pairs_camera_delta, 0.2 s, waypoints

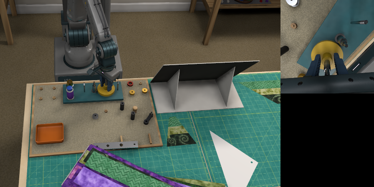R -156 -33 1581, -9 66 74, -76 -53 38, 32. Base. Camera 1223, 9 -66 -74

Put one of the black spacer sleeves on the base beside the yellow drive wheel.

position x=+2 y=-21 z=-24 rotation rx=-0.1 ry=+0.1 rz=+0.0 | base forward=+0 left=+0 turn_left=+0.0
